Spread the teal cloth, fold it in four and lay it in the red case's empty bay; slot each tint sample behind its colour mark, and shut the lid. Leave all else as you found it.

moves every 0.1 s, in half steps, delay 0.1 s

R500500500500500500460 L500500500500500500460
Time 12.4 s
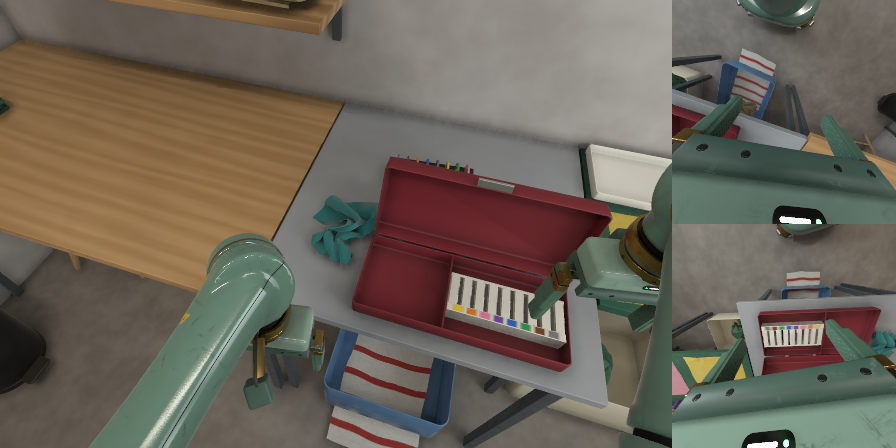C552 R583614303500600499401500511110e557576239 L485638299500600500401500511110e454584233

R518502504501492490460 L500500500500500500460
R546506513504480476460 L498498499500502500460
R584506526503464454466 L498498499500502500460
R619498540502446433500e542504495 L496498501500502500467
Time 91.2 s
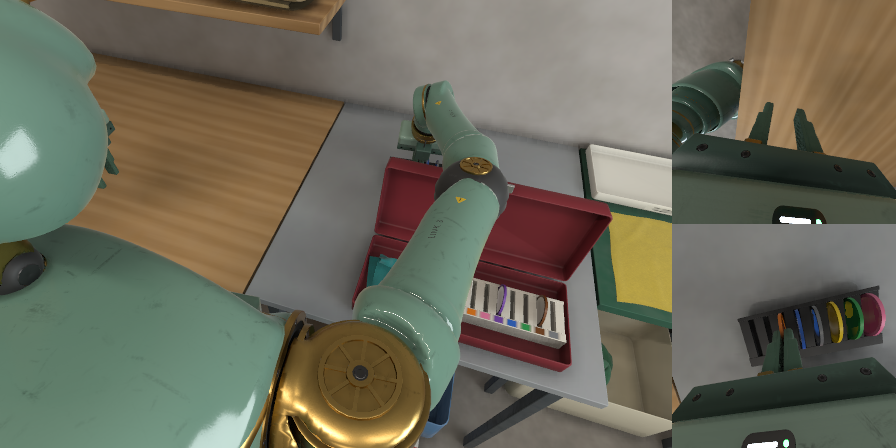C552 R555660425506595530598500479003e549594338 L392637386500600500524500597030e333593345

R500420494
R504412476
R507408454498500499500
R512408428498500499500
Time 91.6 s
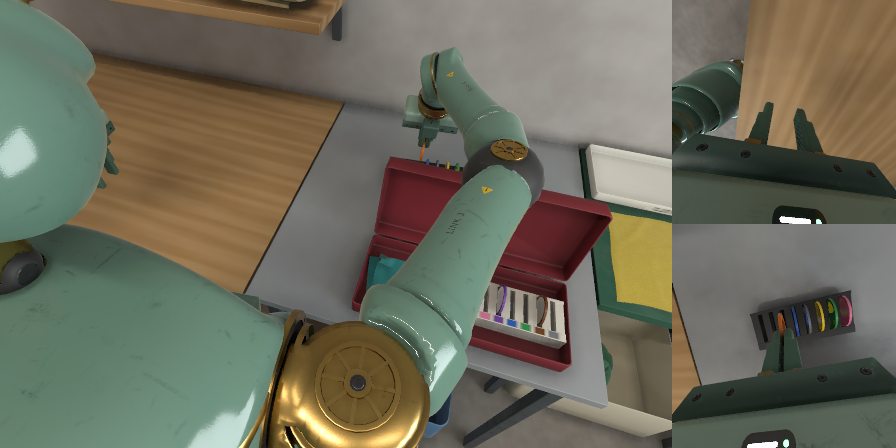C552 R556642422507595530598500479003e555584334 L392637386500600500524500597030e333593345

R514410408496500499500
R514412401
R514414401494502498500
R515420399494502500500
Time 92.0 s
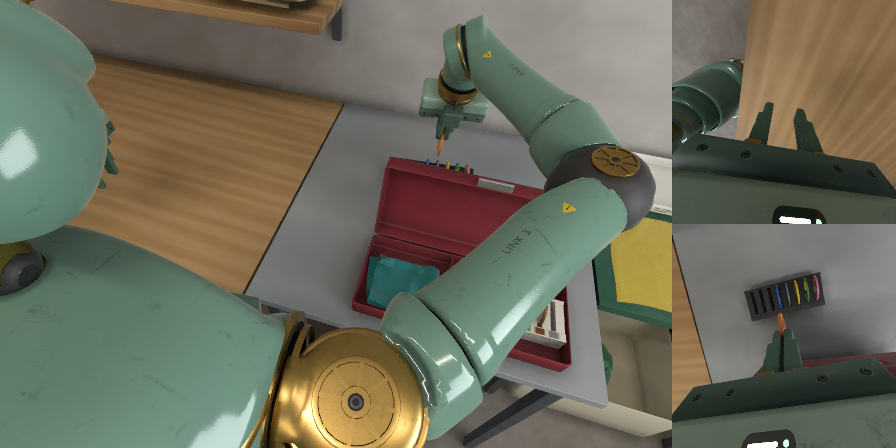C552 R559622403508595530598498479003e571572318 L392637386500600500524500597030e333593345

R514428395493502502500
R511444386490506505500
R509466379487510508500e531486415
R511498381487508508500e531510415
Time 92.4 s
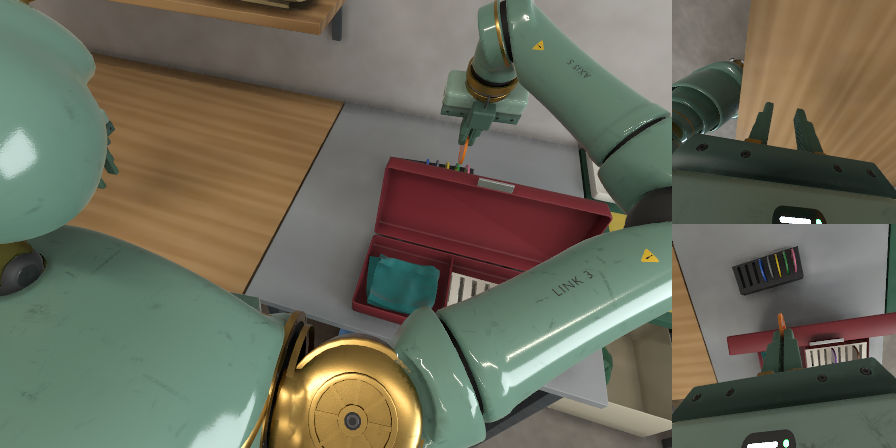C552 R561608379507597525597499476003e580566300 L392637386500600500524500597030e333593345

R512528388489506507500e528532417
R517562400492506504500e524544417
R521588412
R521598418
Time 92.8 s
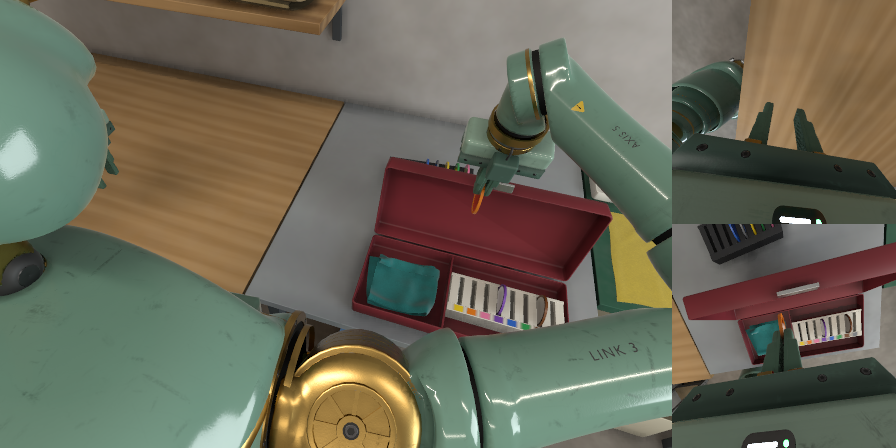C552 R565617356505598519596501471003e586572281 L392637386500600500524500597030e333593345

R521598420498500499500
R521590427
R517578438501502498500
R512558453
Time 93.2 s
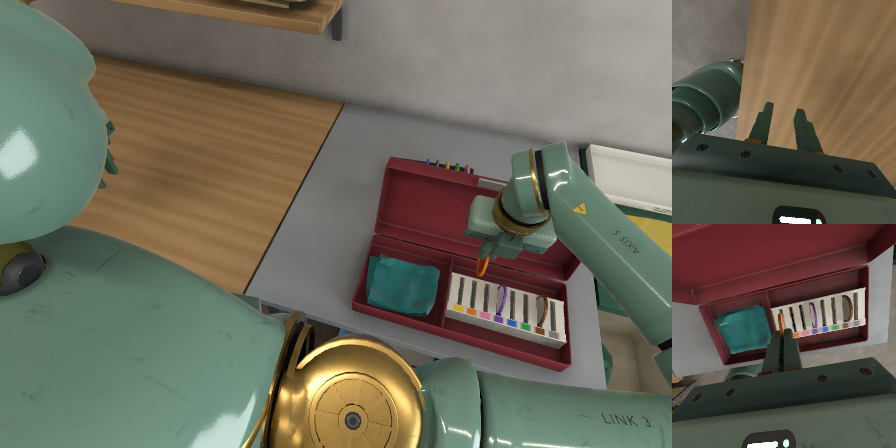C552 R569638340505598518596500471003e588584263 L392637386500600500524500597030e333593345

R508536469
R503518484
R502506494
R501500498
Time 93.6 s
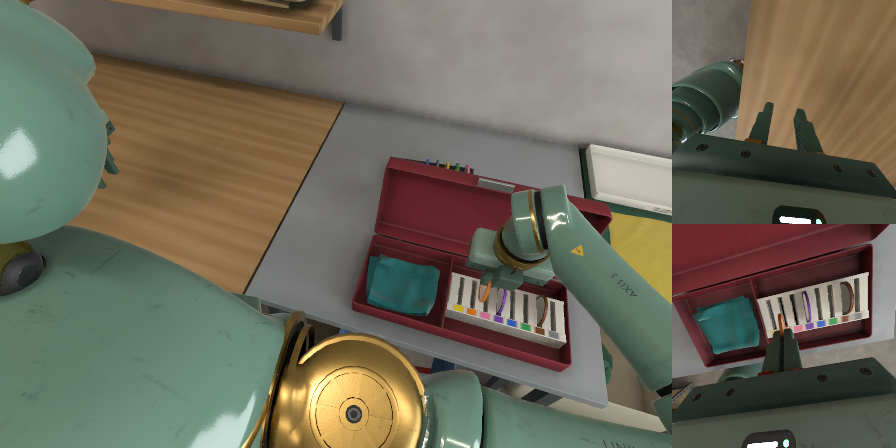C552 R571645334506598519595500470003e586588254 L392637386500600500524500597030e333593345

hold
hold
R502518511
R507536523
R507542523
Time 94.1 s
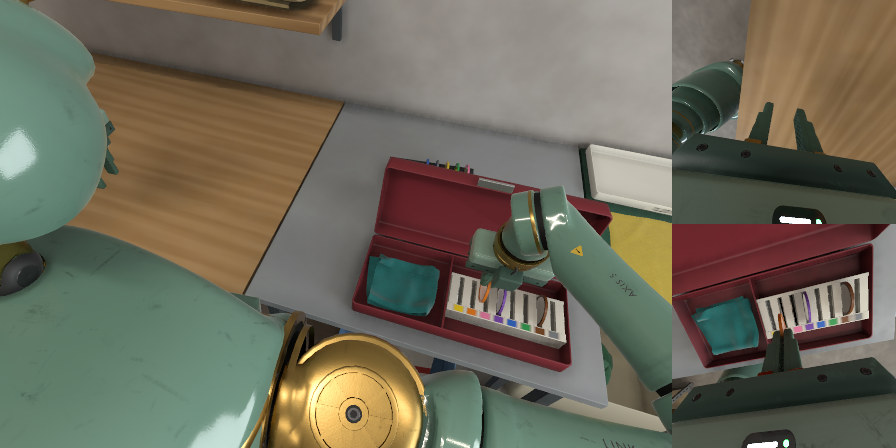C552 R571647335506598518595500470003e586587255 L392637386500600500524499597030e333593345

R502540518
R501540509500500500500
R501540503
R500536500
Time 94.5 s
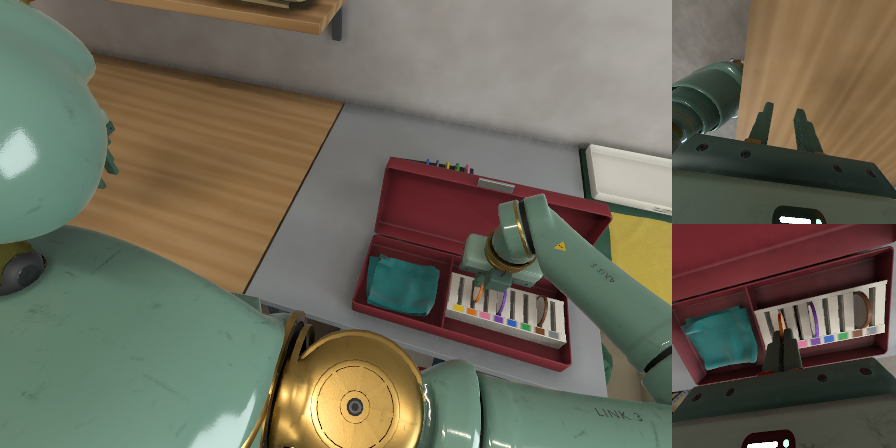C552 R572656339506598518595500470003e587586261 L392637386500600500524500597030e333593345

R500528500
R501516498
R499504497
hold
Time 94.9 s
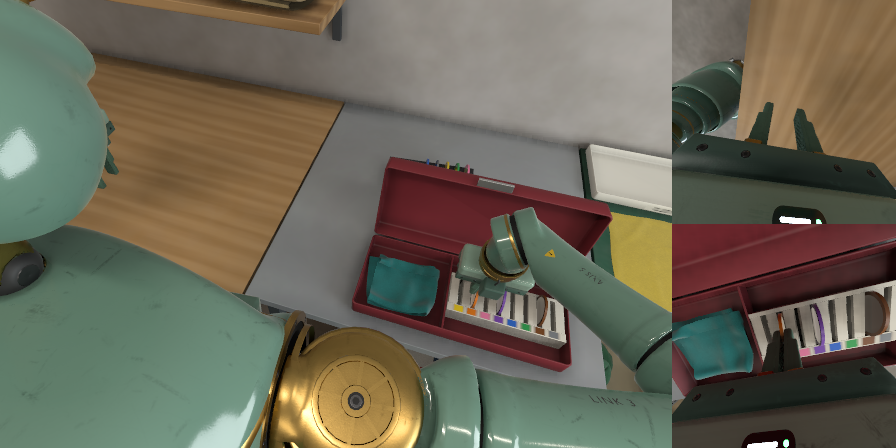C552 R572662339506598518595500470003e588586263 L392637386500600500524500597030e333593345

hold
R499500497499500502514
R499500497499500502512
hold
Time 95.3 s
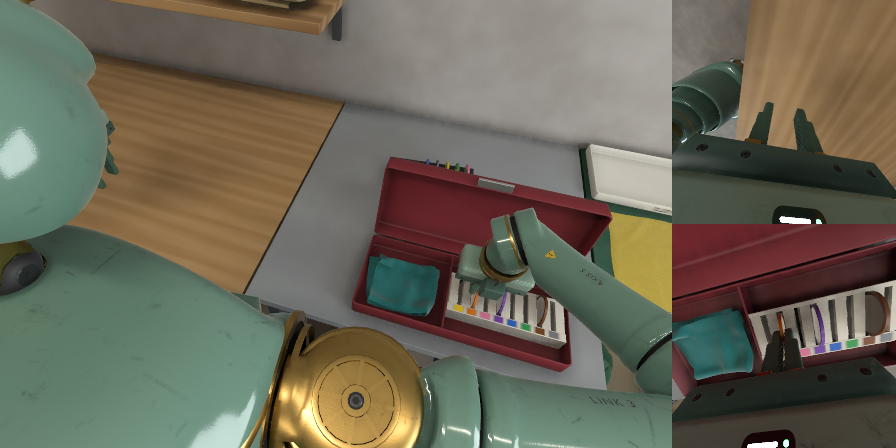C552 R572662339506598518595500470017e588586263 L392637386500600500524500597030e333593345

hold
R500482500
R500454500
R498430506
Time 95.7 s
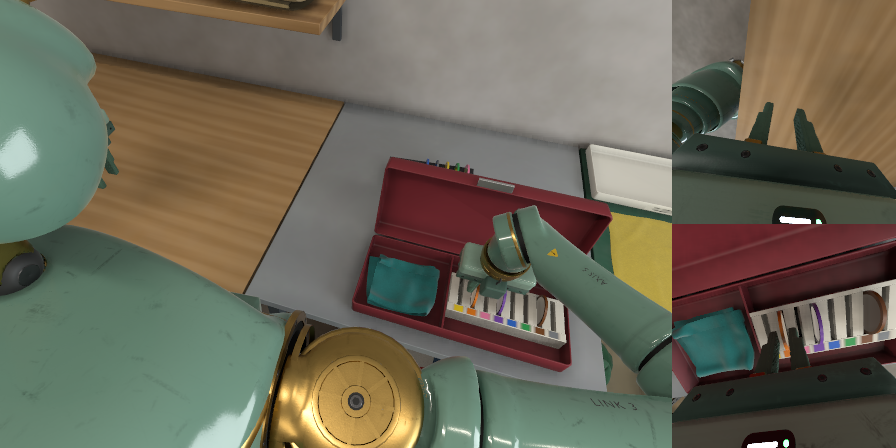C552 R572660339505598518595500470015e588586262 L392637386500600500524500597030e333593345

R495416520
R492408544499498497500
R487402570
R483400581
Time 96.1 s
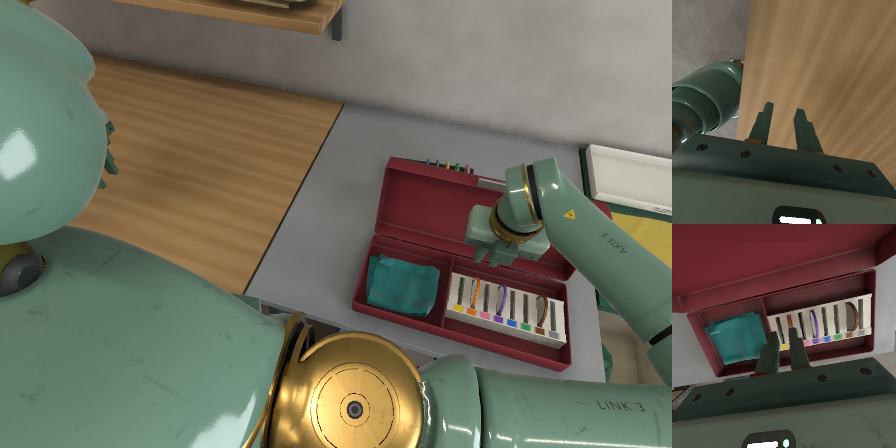C552 R571641346506598518596499471015e588584265 L392637386500600500524500597030e333593345

R482396585501500498500e491446590 Le500500500
R484408590503498499500e483440589
R489430602504494499500e478452590
R491464613508492501500e474474588
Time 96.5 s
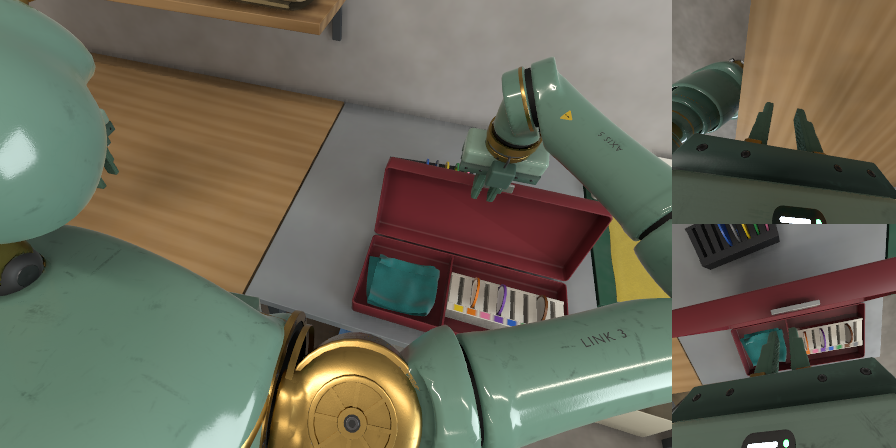C552 R567620366506598519596499472015e586573284 L392637386500600500524499597030e333593345

R494504618510490501500e468490588
R494540618512492502500
R489568613511496499500
R486582605509498497500
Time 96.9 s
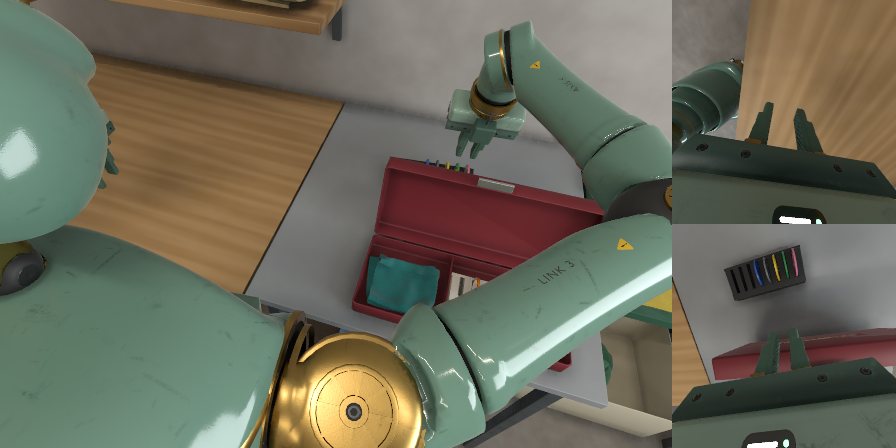C552 R566623392504597525598502478015e579570305 L392637386500600500524500597030e333593345

R484588602510498495500
R486586597510498495500
R487578588509498497500
R491562571509500497500
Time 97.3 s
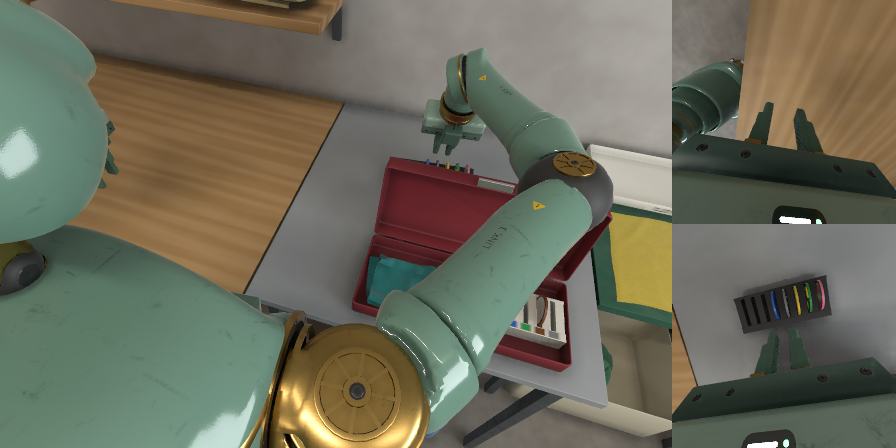C552 R562642414505595530598501480015e567579324 L392637386500600500524500597030e333593345

R494544549
R497526528
R500514513
hold
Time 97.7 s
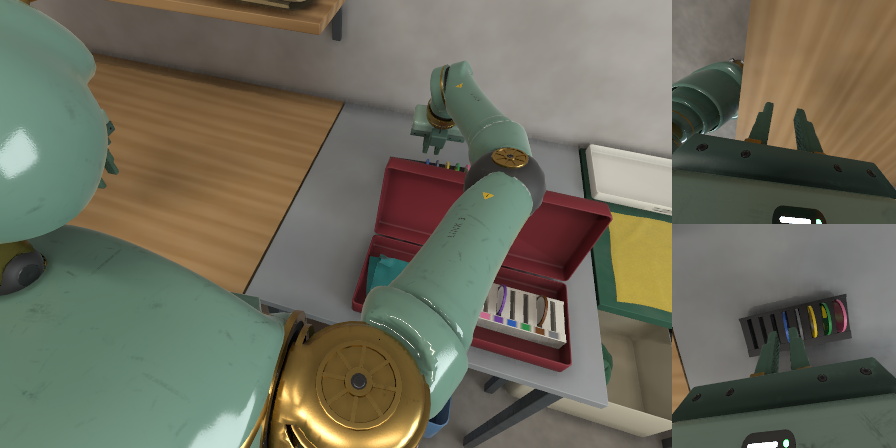C552 R560650424506594533598501480015e557587334 L392637386500600500524500597030e333593345

hold
hold
hold
R501518498
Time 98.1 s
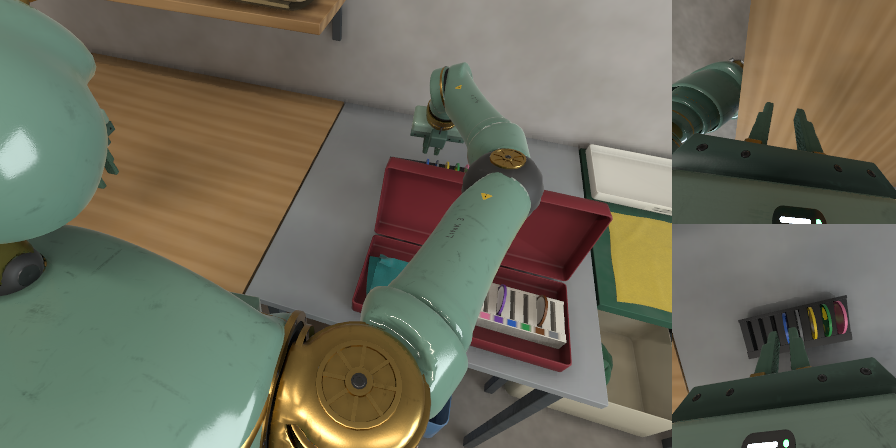C552 R560650424507594533598500480015e556587334 L392637386500600500524500597030e333593345

R503536499
R502546501
R500548500503498499500
R501540498
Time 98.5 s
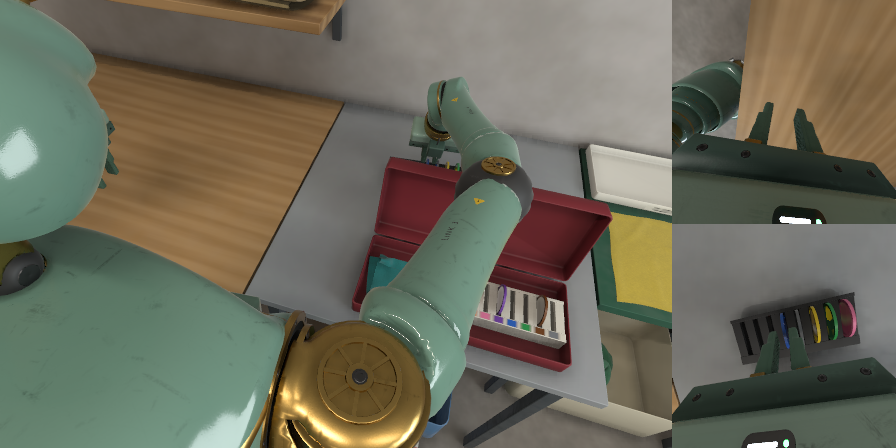C552 R561658424507594533598500480015e555591335 L392637386500600500524500597030e333593345

R503526499
R500512500
R498504499
hold
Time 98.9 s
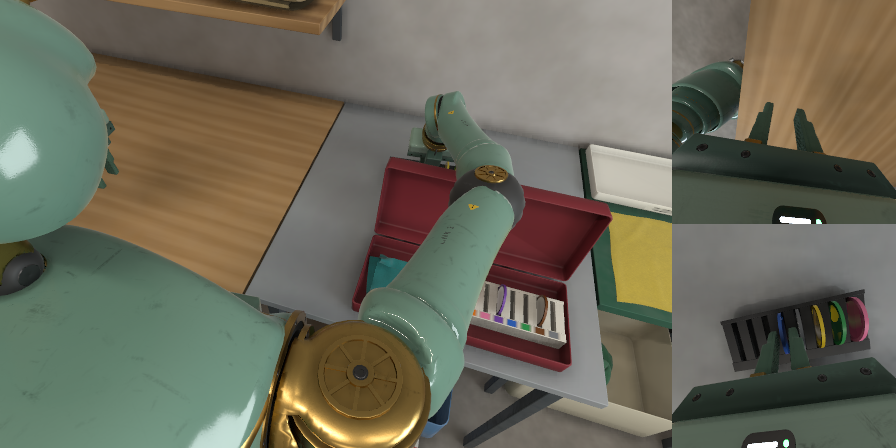C552 R561664424507594534598500480015e554595335 L392637386500600500524500597030e333593345

hold
R501498498500500500485
hold
hold
hold
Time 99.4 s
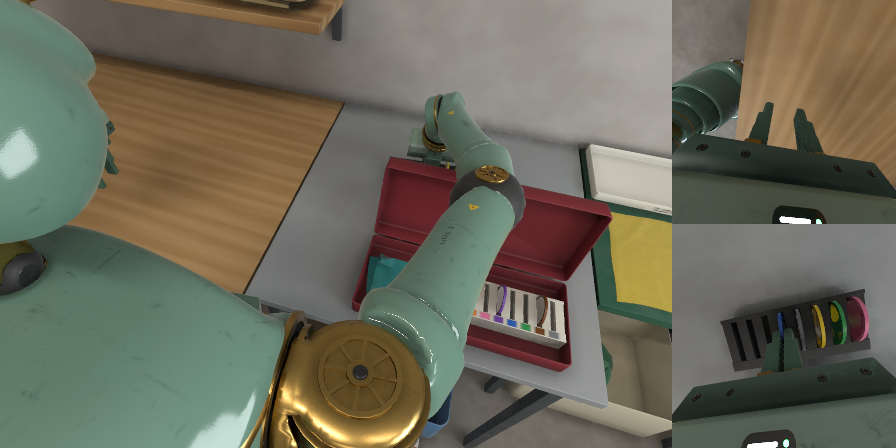C552 R561664424507594534598500480003e554595335 L392637386500600500524500597030e333593345

R500494500
R500476500
R500454500
R501432498
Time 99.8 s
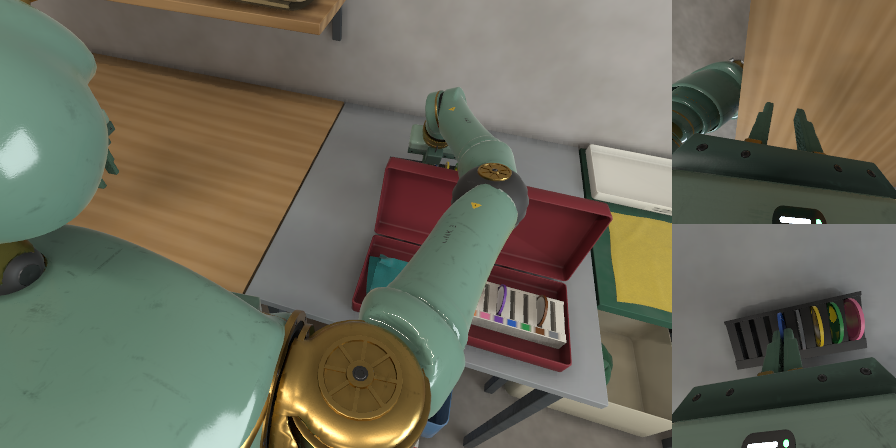C552 R561660424507594534598500481003e555593334 L392637386500600500524500597030e333593345

R501416492
R508410471496502501500
R516408446494504500500
R524410422494504500500
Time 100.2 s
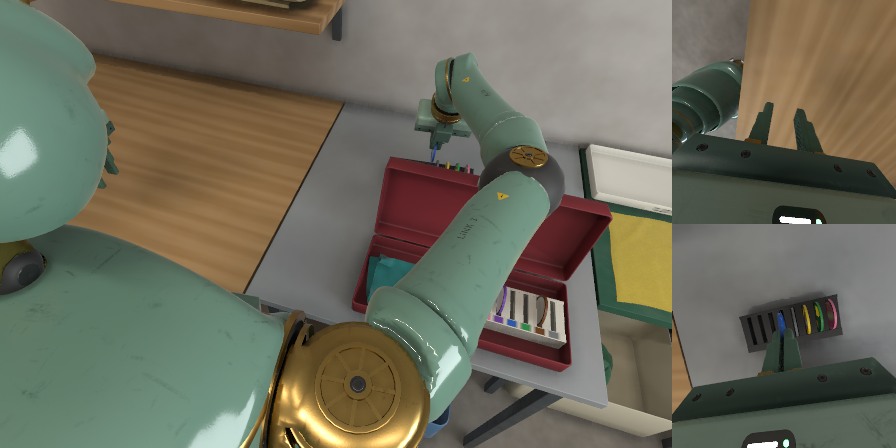C552 R562642420507594533598499479003e560584331 L392637386500600500524500597030e333593345

R530414405492504499500
R533414397489504501500
R531416396489506501500
R529418396489506502500
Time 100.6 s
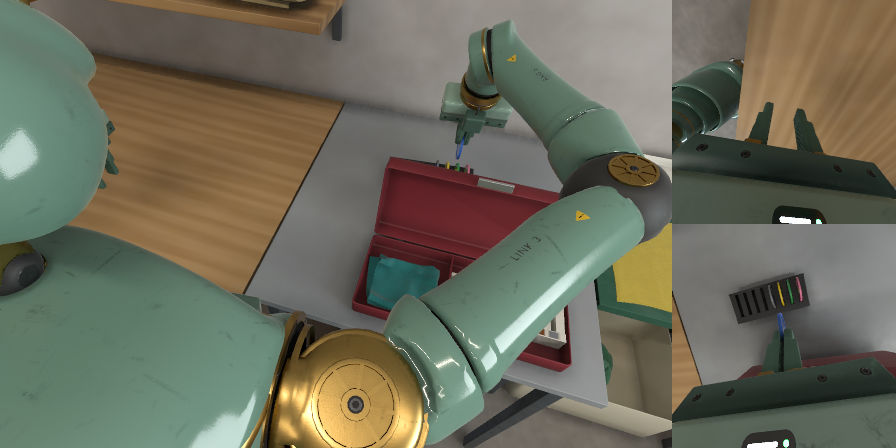C552 R568623400509596528597498476003e573572315 L392637386500600500524500597030e333593345

R528424393489504502500
R522442385485504506500
R516466377484502509500
R516498377486502510500
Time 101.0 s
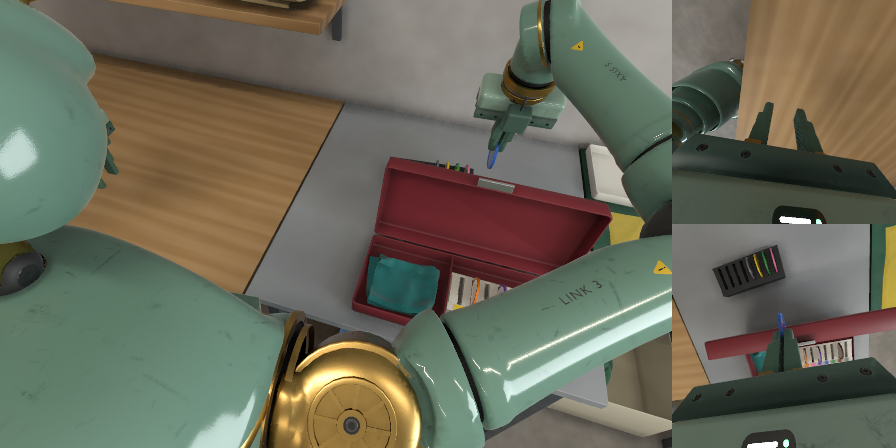C552 R574608376507598520596499473003e581566297 L392637386500600500524500597030e333593345

R518528384489502509500
R524560396
R531584409498502499500
R533598416501502498500
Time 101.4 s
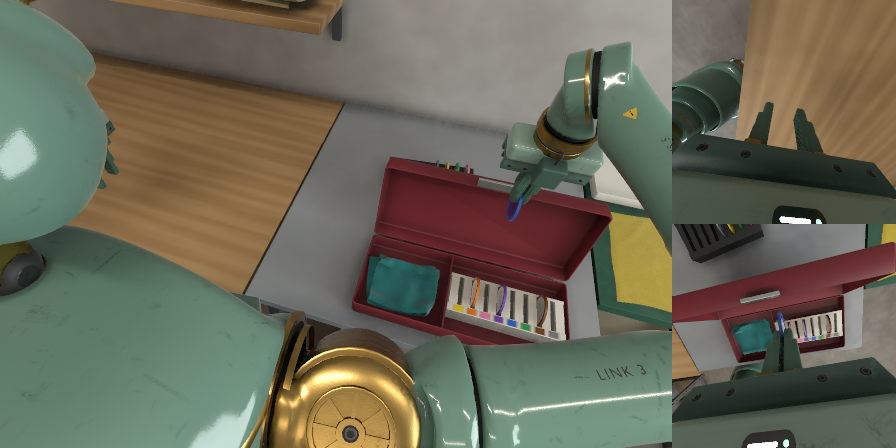C552 R578617352503599515596502472003e587574276 L392637386500600500524500597030e333593345

R534598419503502497500
R532590424
R527578433503502499500e481550426
R519558451e483542444
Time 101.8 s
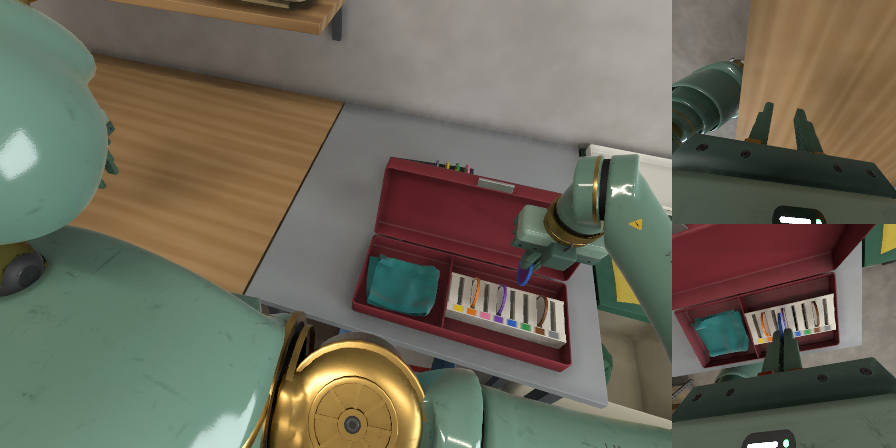C552 R586637335505598517596500471003e587587256 L392637386500600500524500597030e333593345

R510536470503500499500
R508518484
R503506492
hold
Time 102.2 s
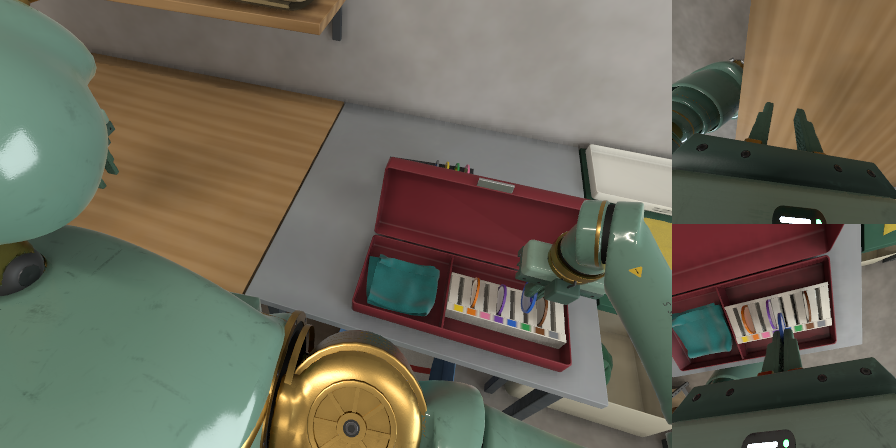C552 R588645329505598518596500470003e584594247 L392637386500600500524500597030e333593345

hold
hold
R504518512
R507538523
R507544523
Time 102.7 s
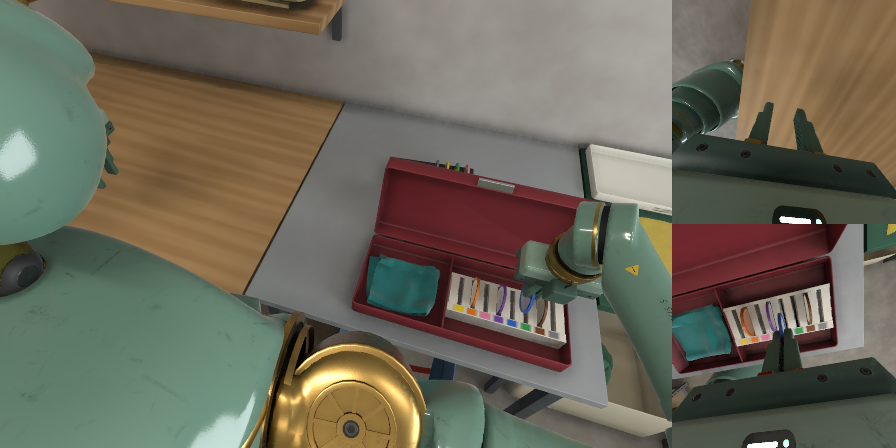C552 R588648331505598518596500471003e584593248 L392637386500600500524499597030e333593345

R505544516
R504542508e506486515
R501540503e505484510
R500536500e503488509
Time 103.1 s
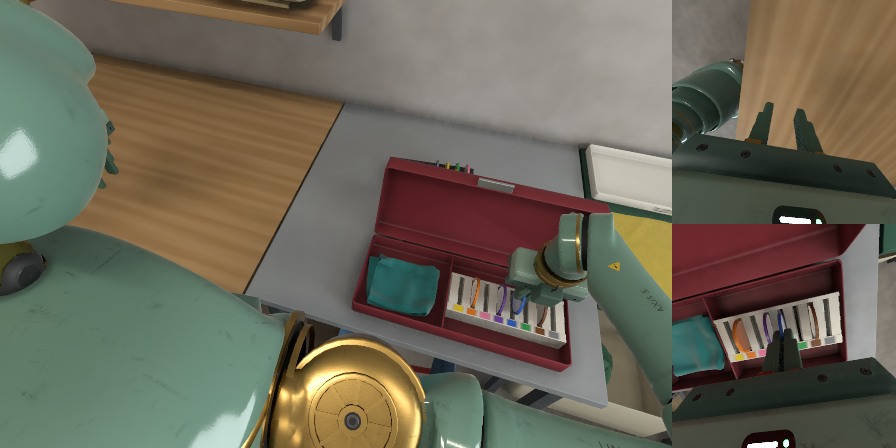C552 R589657334505598518596500471003e586590252 L392637386500600500524499597030e333593345

R498530499
R500514500
R501504498
hold
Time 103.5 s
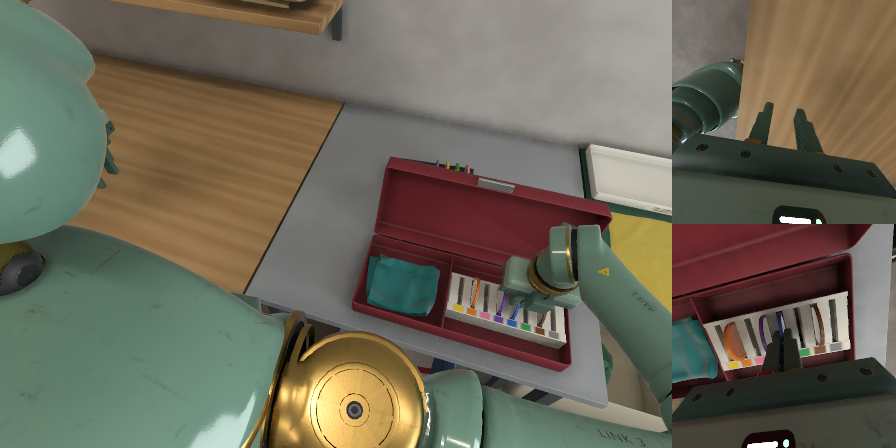C552 R589663334505598518596500471003e586589254 L392637386500600500524500597030e333593345

hold
R498500499500500500514
R498500499500500500512
hold
hold
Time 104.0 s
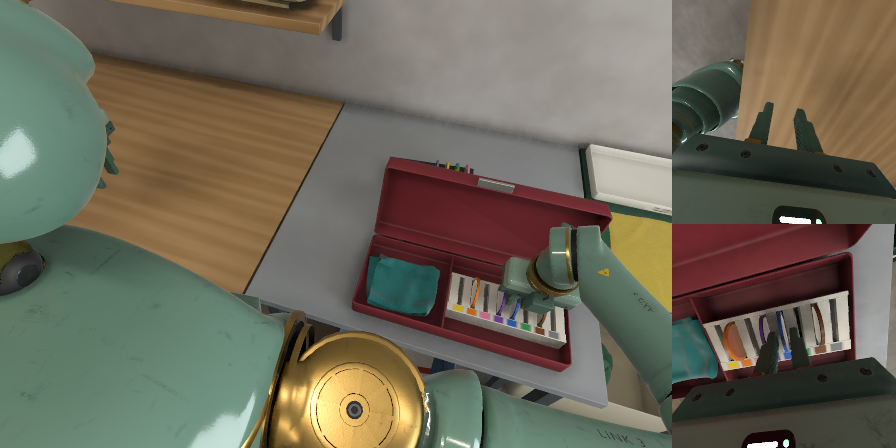C552 R589663334505598518596500470017e586589254 L392637386500600500524500597030e333593345

R501482498
R501450498
R497426509
R491414527498500499500
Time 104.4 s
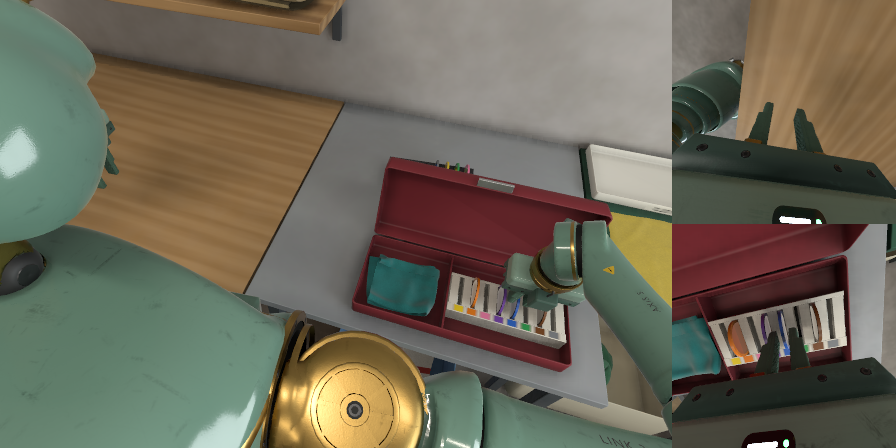C552 R589658334505598518596500470015e586589253 L392637386500600500524500597030e333593345

R485406550
R478398573498498499500
R474394584498496499500
R473396586
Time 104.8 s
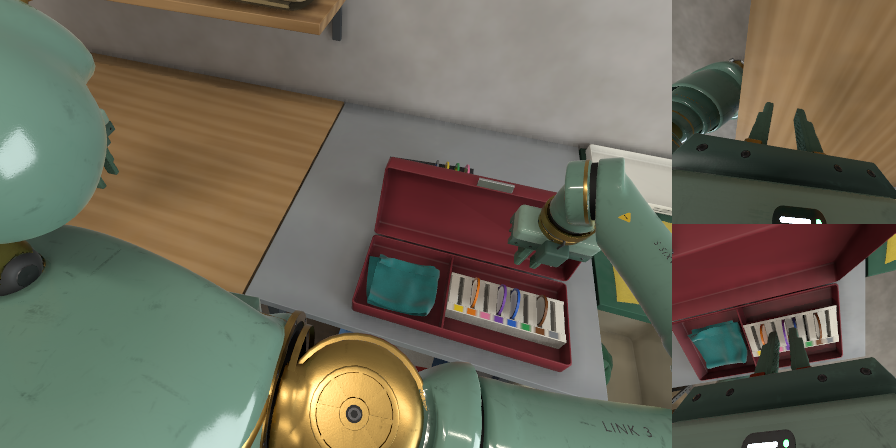C552 R586638344506598518596500471015e588584262 L392637386500600500524500597030e333593345

R472408594501498498500
R473434605508498496500
R475470616516500495500e483470587
R477510623522500492500e479486582
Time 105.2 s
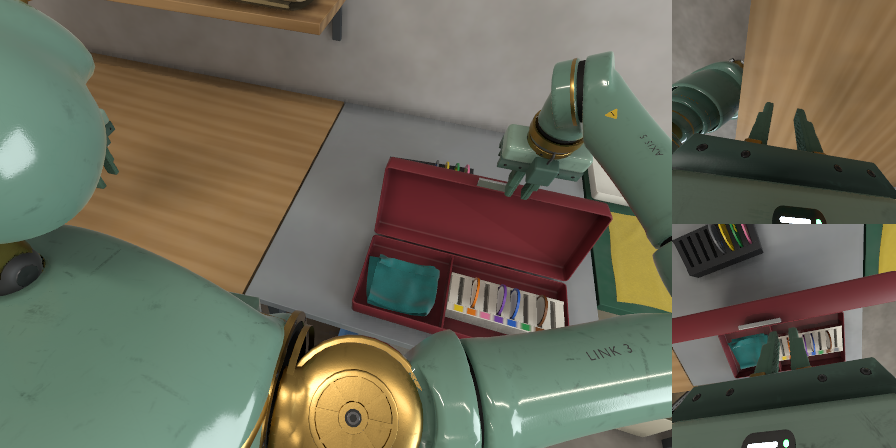C552 R580618365506598519596499473015e586574284 L392637386500600500524500597030e333593345

R475544623522498492500e476506585
R474568616516496497500e471524587
R474580609509494499500e461530590
R473584605506494500500
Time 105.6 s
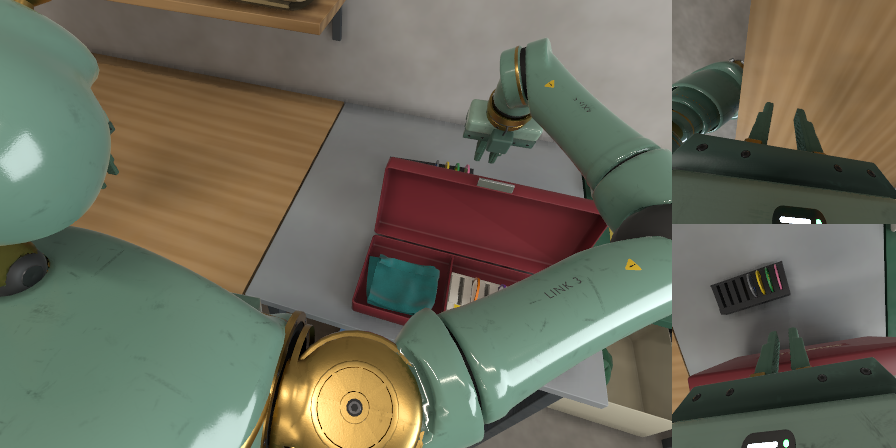C552 R575626392510595531597499474015e580574303 L392637386500600500524500597030e333593345

R474584601507494498500
R476578595507496498500
R483564576506496500500
R488544553
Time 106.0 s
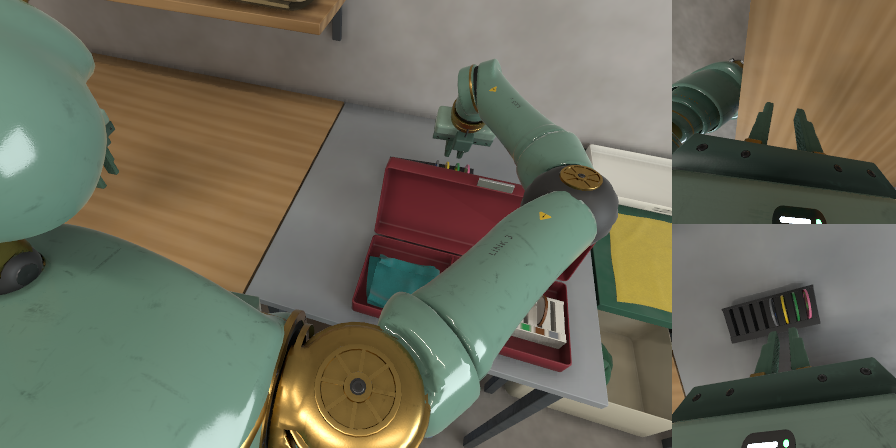C552 R569644414508594534598499478015e567583324 L392637386500600500524500597030e333593345

R494526530
R500512513
R503504503503500499500
R503500499
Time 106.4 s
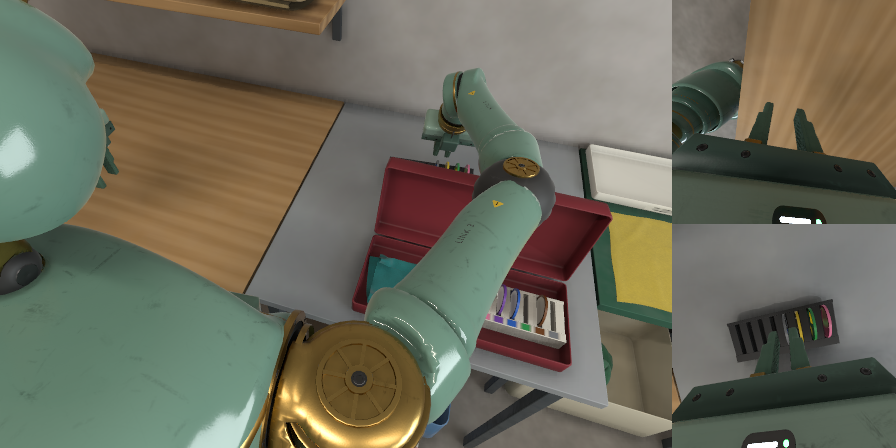C552 R567651422508593535598500479015e559588331 L392637386500600500524500597030e333593345

hold
hold
hold
R501528498
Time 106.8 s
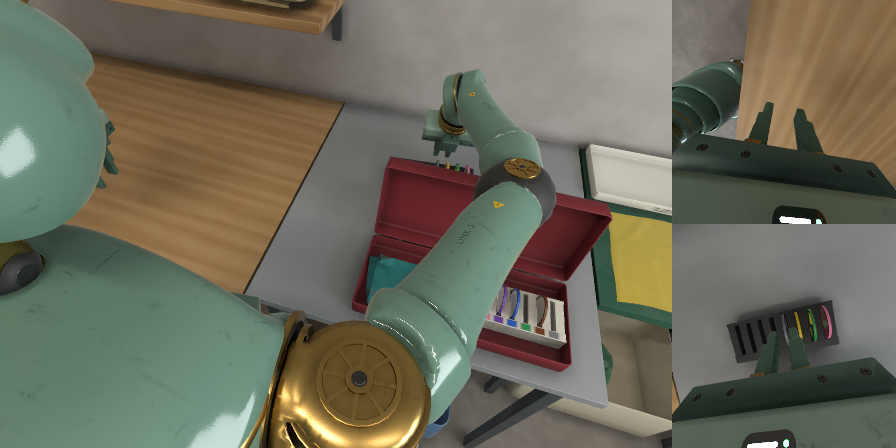C552 R567651423508593536598500479015e559588331 L392637386500600500524500597030e333593345

R501556498501498498500
R501560498
R501546498
R499524497502500501500
